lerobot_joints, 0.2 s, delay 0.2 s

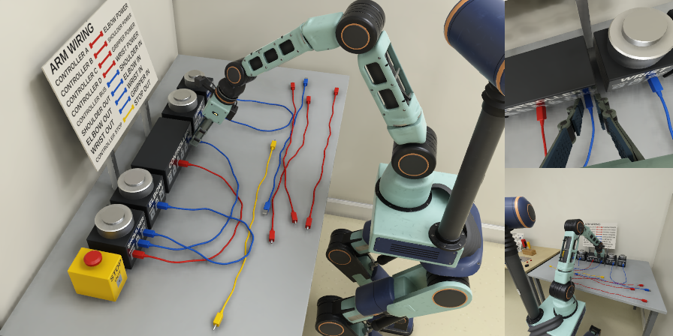R joints 2 24 -8 105 21 23 -26, 633 -70 56, 49 0 -87, 1 -100 0, 25. Torso joints 205. Base. Camera 188 1059 1055, 17 -71 -68, -97 -24 0
{"j1.pos": 2.1, "j2.pos": 24.1, "j3.pos": -8.2, "j4.pos": 105.4, "j5.pos": 20.8, "j6.pos": 22.5, "j7.pos": -26.4, "grip.pos": 18, "t1.pos": 205.2, "forward.pos": 0.0, "left.pos": 0.0, "turn_left.pos": 0.0}

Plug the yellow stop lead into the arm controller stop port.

{"j1.pos": -14.2, "j2.pos": 20.4, "j3.pos": -23.3, "j4.pos": 109.0, "j5.pos": 12.1, "j6.pos": 23.0, "j7.pos": -3.3, "grip.pos": 18, "t1.pos": 205.2, "forward.pos": 0.0, "left.pos": 0.0, "turn_left.pos": 0.0}
